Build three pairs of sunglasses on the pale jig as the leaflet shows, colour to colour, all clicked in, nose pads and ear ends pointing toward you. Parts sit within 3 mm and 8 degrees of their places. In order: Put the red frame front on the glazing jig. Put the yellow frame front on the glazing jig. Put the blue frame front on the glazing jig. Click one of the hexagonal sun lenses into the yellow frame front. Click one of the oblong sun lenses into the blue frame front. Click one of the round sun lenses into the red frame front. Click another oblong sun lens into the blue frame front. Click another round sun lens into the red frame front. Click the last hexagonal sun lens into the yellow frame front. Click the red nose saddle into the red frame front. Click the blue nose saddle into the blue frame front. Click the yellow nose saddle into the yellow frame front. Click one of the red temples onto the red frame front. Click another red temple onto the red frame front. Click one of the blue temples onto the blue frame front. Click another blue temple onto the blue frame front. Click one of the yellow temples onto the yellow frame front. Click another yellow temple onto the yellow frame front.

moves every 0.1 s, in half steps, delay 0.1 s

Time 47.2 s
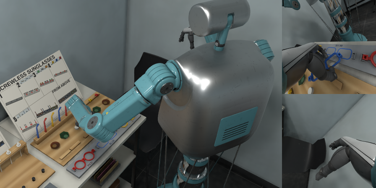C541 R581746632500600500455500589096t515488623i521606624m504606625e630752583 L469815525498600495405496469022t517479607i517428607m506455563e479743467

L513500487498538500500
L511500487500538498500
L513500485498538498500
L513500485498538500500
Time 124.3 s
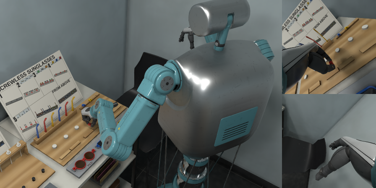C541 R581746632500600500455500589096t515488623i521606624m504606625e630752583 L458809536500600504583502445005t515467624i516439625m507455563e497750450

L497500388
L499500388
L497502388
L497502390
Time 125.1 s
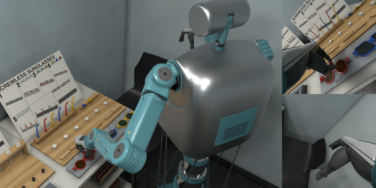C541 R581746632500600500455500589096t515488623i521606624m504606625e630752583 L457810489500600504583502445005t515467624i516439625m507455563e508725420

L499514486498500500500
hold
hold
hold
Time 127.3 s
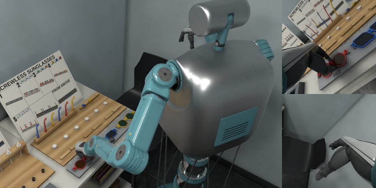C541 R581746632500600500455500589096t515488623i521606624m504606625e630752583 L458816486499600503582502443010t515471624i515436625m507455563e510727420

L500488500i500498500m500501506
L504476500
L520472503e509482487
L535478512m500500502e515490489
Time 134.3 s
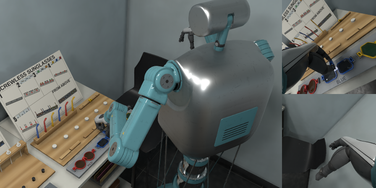C541 R581746632500600500455500589096t515488623i521606624m504606625e630752583 L478810523509600497587491452005t515467623i516439625m507455563e503748441

L507514490
hold
L500502500
hold
L500502500
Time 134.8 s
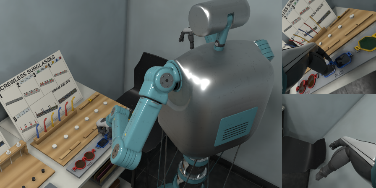C541 R581746632500600500455500589096t515488623i521606624m504606625e630752583 L480812520509600497587491452005t515467623i516439625m507455563e505747438

L502506500500502502500
L504510500502502504500
L504512500504502506500
L502512500504502506500
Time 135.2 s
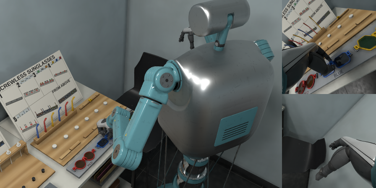C541 R581746632500600500455500589096t515488623i521606624m504606625e630752583 L480814521507600498587493451005t515467623i516439625m507455563e506747438

L500510500502502506500
L500510500502502504500t502492498
hold
hold
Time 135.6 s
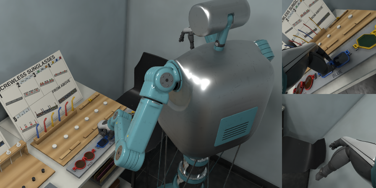C541 R581746632500600500455500589096t515488623i521606624m504606625e630752583 L480816521504600500586497450005t516467623i516439625m507455563e509748438

hold
Lt501496499i500504499
Lt500499500i500499500
Lt500501500
Lt500502500i500498500
Lt500502500i500498500
Lt500502500i500498500
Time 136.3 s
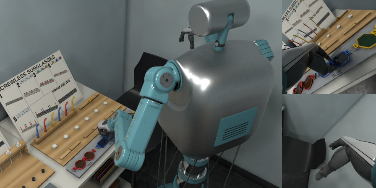C541 R581746632500600500455500589096t515488623i521606624m504606625e630752583 L480816521504600500586497450008t516469624i516437625m507455563e509748438

Lt500502500i500498500
hold
L500494500
L500482500
L495468512i500498500m500501504
L486458531500502502500t500501500m500501506
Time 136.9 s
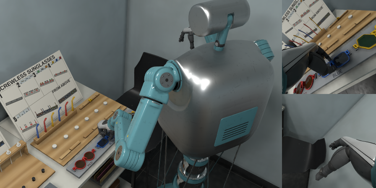C541 R581746632500600500455500589096t515488623i521606624m504606625e630752583 L480814521504600500587497450011t516471624i516435625m507455563e509747437

L474462558t500502501m499500507
L465478578502504500500i499499501m499500506e460526567
L460494593m500500505e459530583
L460498597502504500500
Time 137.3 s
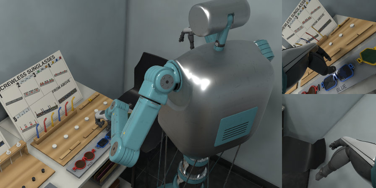C541 R581746632500600500455500589096t515488623i521606624m504606625e630752583 L475807532503600501586497449013t515473624i516433625m506456570e502751446

L460498597m500500502
L460500597502504500500
L460500595
L460498595502504500500m500500501
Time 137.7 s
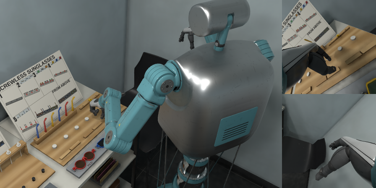C541 R581746632500600500455500589096t515488623i521606624m504606625e630752583 L467807552504600501584498447014t515474625i515433626m506457574e496756466

L460498597
L458500597502504500500
L462500591
L465500582504502502500
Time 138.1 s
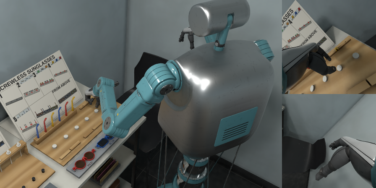C541 R581746632500600500455500589096t515488623i521606624m504606625e630752583 L459807570504600501583497445014t515474625i515433626m506457574e493757487

L474504564504502502500
L484512539
L491512519
hold
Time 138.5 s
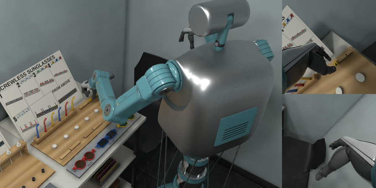C541 R581746632500600500455500589096t515488623i521606624m504606625e630752583 L452808586504600503582498443014t515474625i515433626m506457574e493753502

L500502500
hold
hold
L500516502498498500500t500501500i500499500
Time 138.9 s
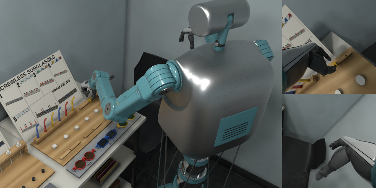C541 R581746632500600500455500589096t515488623i521606624m504606625e630752583 L452809587504600503582499443014t515474625i515433626m506457574e493753503

L500530504498496502500
L500530504
L502520502500498500500
L500510500
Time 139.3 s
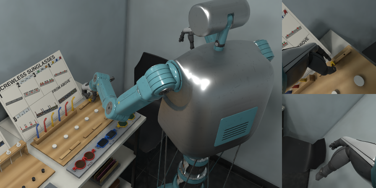C541 R581746632500600500455500589096t515488623i521606624m504606625e630752583 L452814588503600502583499445015t515474625i515432626m506457574e495754505

hold
hold
hold
Lt500494500i500507500
hold
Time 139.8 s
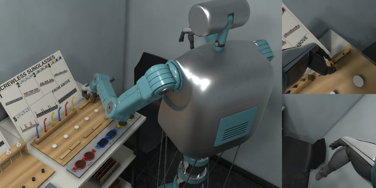C541 R581746632500600500455500589096t515488623i521606624m504606625e630752583 L452815588503600502584499445015t515474625i515432626m506457574e495754505

Lt500494500i501507500
Lt500495500i501507500
Lt500498499i500504499
Lt500495498i501507497m500500499
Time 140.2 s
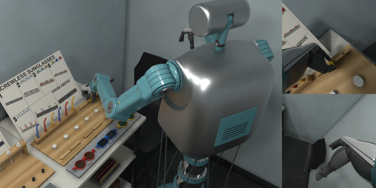C541 R581746632500600500455500589096t515488623i521606624m504606625e630752583 L452815588503600503584499445006t515469625i516438627m506457574e495754505

Lt501491497i502511496m500500497
Lt501489497i502512496
L502496500m500500497
L502486500m500500497
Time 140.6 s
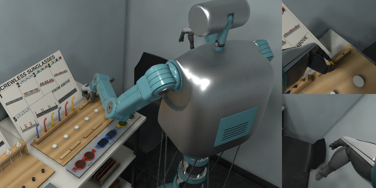C541 R581746632500600500455500589096t515488623i521606624m504606625e630752583 L452815588503600502584499445005t516468624i516440626m507456572e495754505

L500478500m500500497
L498472500m500500497e488494493
L498478500
L500488500m500500497
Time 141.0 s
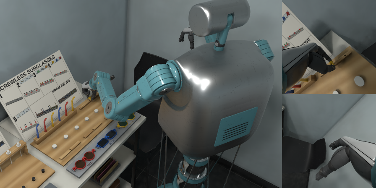C541 R581746632500600500455500589096t515488623i521606624m504606625e630752583 L452810588503600502584499445005t515468624i516440625m507456568e494753504

hold
Lm500500497
hold
L510500493i502510497m500499498
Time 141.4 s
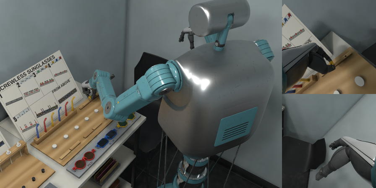C541 R581746632500600500455500589096t515488623i521606624m504606625e630752583 L452810588503600502584499445005t515468624i516440625m507456565e493753504

L527500482
L548500467
L569500454500498500500
L583500447
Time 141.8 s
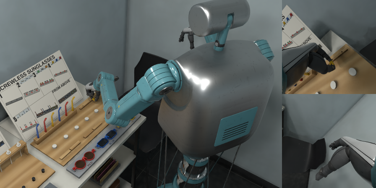C541 R581746632500600500455500589096t515488623i521606624m504606625e630752583 L459810583503600503584499445005t515468624i516440626m507455564e495756499

L589500444
L589500442500500500500
L589502442
L591502442500498500500e536512442
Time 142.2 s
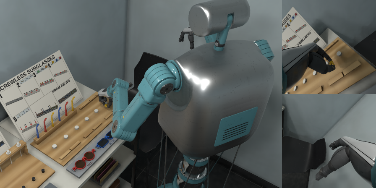C541 R581746632500600500455500589096t515488623i521606624m504606625e630752583 L478809571503600503584500446005t515468624i516440626m507455564e502761484

L591500444
L585500447
L577504451
L558510462500500500500
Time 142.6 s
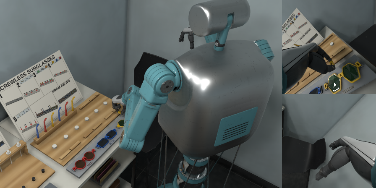C541 R581746632500600500455500589096t515488623i521606624m504606625e630752583 L496809559502600504585500447005t515468624i516440626m507455564e511764472

L535518478
L515518491
hold
L500502500
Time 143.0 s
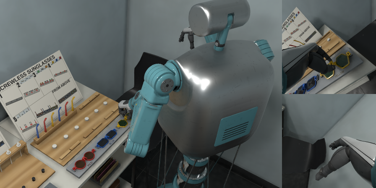C541 R581746632500600500455500589096t515488623i521606624m504606625e630752583 L503812555502600504585500447005t515468624i516440626m507455564e516764466

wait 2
L500506502
L500514502500498500500t502490497i501510497m500500499
L500516502
L500514500
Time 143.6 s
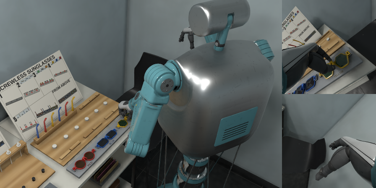C541 R581746632500600500455500589096t515488623i521606624m504606625e630752583 L503814555502600504585500447005t516468624i516440626m507455563e516764467

hold
hold
L500504500
hold
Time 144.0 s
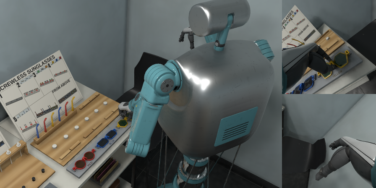C541 R581746632500600500455500589096t515488623i521606624m504606625e630752583 L503815555502600504585500447005t516467624i516440626m507455563e517764467

Lt501493498i501508497
Lt500498499i500503499
Lt500501500i500499500
Lt500501500i500499500
Lt500502500i500498500
Lt500502500i500498500
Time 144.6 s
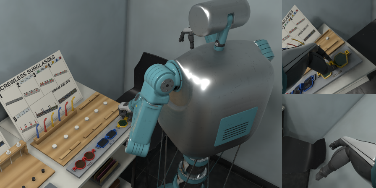C541 R581746632500600500455500589096t515488623i521606624m504606625e630752583 L503816555502600504585500447007t516469624i516438626m507455563e517764467

Lt500505500i500494500m500500502
hold
Lt499502500i499497500m500502507
Lm500502508
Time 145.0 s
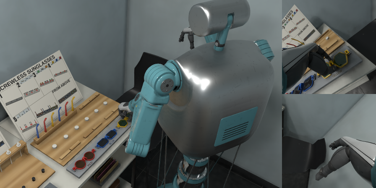C541 R581746632500600500455500589096t515488623i521606624m504606625e630752583 L503816555502600504585500447015t516474624i516433626m507455565e517764467

L500498500m500501507
L500486500m500500502
L500472500m499500502
L500466498m499499502
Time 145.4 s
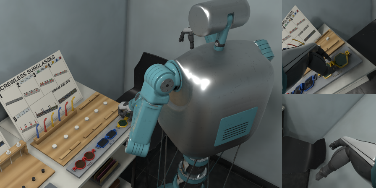C541 R581746632500600500455500589096t515488623i521606624m504606625e630752583 L503814555502600504585500447014t515474624i515432626m507457572e517764467

L498466498e490498503
L500478500e490498503
hold
hold
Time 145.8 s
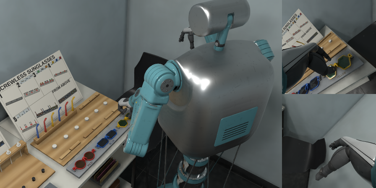C541 R581746632500600500455500589096t515488623i521606624m504606625e630752583 L503808555502600504585500447014t515474624i515432626m506457574e515764467

hold
B499500504
B497499517
B494497534
L500500498 B491496549
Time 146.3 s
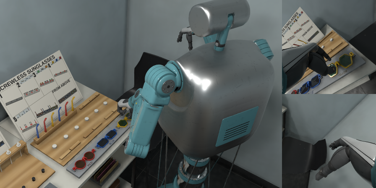C541 R577746631500600500452500587096t515488623i521606624m504606625e629752583 L502808552502600504587500450014t515474624i515432626m506457574e516764465

B489495559
B488495565
B488495564
B489495558
